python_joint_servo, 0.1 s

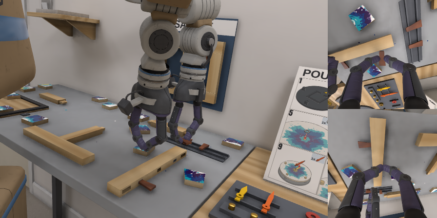R joints 87 -10 -97 78 -70 -3 44, 341 62 892, 1 22 -97, -69 71 16, 0, tips 0 -4 144, 0 6 145. L joints 95 3 -112 68 -72 11 4, 445 119 887, 0 0 -100, 88 47 0, 7, tips 0 11 145, 0 -13 145. Torso joints 528. Base. Camera 260 -439 1125, 21 94 -28, 98 -19 10
right.servo_j([1.511, -0.171, -1.689, 1.369, -1.226, -0.055, 0.770])
right.gripper.move(0.000)
right.move_thumb(0.000, -0.004, 0.144)
right.move_index(0.000, 0.006, 0.145)
left.servo_j([1.650, 0.046, -1.946, 1.180, -1.251, 0.195, 0.071])
left.gripper.move(0.007)
left.move_thumb(0.000, 0.011, 0.145)
left.move_index(0.000, -0.013, 0.145)
torso.move(0.528)
base.move(0.000, 0.000, 0.000)

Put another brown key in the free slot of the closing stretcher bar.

right.servo_j([1.509, -0.171, -1.690, 1.369, -1.224, -0.056, 0.769])
right.move_thumb(0.000, 0.023, 0.126)
right.move_index(0.000, -0.035, 0.114)
left.servo_j([1.631, -0.033, -1.956, 1.101, -1.245, 0.211, 0.303])
left.gripper.move(0.000)
left.move_thumb(0.000, -0.010, 0.134)
left.move_index(0.000, 0.018, 0.128)
